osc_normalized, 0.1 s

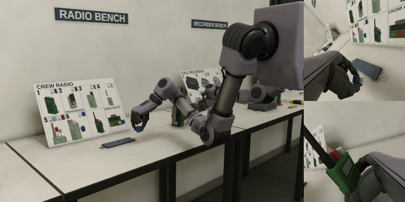R 645 80 848, -25 82 -51, 96 29 1, 54, tips 13 13 124, 24 82 125, 5 82 125, -12 43 55, -28 40 51. L 480 390 872, 5 10 -99, -21 -97 -11, 3, tips 12 -33 124, 21 -58 125, 5 -45 64, -12 -42 56, -28 -39 51. Base. Camera -640 875 1229, 88 -43 -19, -44 -90 -1

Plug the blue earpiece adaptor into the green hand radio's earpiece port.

[0.002, -0.005, -0.007, 0.000, 0.000, 0.000, 0.19, 0.000, 0.000, 0.000, 0.000, 0.000, 0.000, 0.000, 0.000, 0.000, 0.000, 0.000, 0.000, 0.000, 0.000, 0.000, 0.123, -0.059, 0.030, -0.014, 0.029, -0.237, 1.00, 0.000, 0.000, 0.000, 0.000, 0.000, 0.000, 0.000, 0.000, 0.000, 0.000, 0.000, 0.000, 0.000, 0.000, 0.000, 0.000, 0.000, 0.000]
